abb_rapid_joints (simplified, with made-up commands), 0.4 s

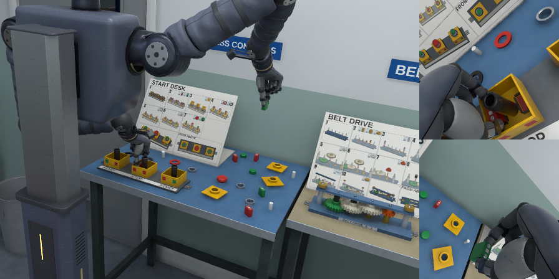R joints -11 128 -11 124 63 -34 69, 461 -419 325, -2 -14 -99, 99 -13 0, 10, tips 15 30 124, 15 63 125, 6 45 63, -10 43 56, -22 42 51. L joints 11 16 -72 114 -19 -90 67, 328 -11 43, 0 4 -100, -100 6 0, 12, tips 16 -28 125, 16 -63 125, 7 -45 62, -10 -43 56, -22 -42 51. Torso joints 789. Camera -843 -676 700, 88 30 -38, 36 -93 8
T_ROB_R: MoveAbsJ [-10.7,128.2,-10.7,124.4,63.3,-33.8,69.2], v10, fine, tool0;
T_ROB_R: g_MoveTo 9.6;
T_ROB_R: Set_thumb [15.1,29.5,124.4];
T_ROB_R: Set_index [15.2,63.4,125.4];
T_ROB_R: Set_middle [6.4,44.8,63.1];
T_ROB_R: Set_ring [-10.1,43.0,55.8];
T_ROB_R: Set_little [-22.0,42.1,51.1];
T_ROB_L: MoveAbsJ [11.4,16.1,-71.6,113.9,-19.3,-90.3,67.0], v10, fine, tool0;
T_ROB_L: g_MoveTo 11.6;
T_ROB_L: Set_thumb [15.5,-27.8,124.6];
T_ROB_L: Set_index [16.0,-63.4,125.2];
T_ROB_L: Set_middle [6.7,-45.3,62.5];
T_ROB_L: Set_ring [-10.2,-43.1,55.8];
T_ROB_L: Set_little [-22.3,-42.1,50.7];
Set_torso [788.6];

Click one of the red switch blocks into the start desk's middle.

T_ROB_R: g_MoveTo 0.0;
T_ROB_R: Set_thumb [19.6,65.6,108.4];
T_ROB_R: Set_index [22.1,28.4,107.4];
T_ROB_R: Set_middle [6.3,44.9,63.1];
T_ROB_R: Set_ring [-10.2,43.3,55.5];
T_ROB_R: Set_little [-21.7,42.2,51.2];
T_ROB_L: MoveAbsJ [11.5,16.2,-71.5,114.2,-19.3,-90.5,66.8], v10, fine, tool0;
T_ROB_L: g_MoveTo 0.0;
T_ROB_L: Set_thumb [15.3,-36.4,122.6];
T_ROB_L: Set_index [15.9,-58.1,123.8];
T_ROB_L: Set_middle [6.7,-44.5,63.2];
T_ROB_L: Set_ring [-10.6,-42.6,56.4];
T_ROB_L: Set_little [-21.7,-42.2,51.3];
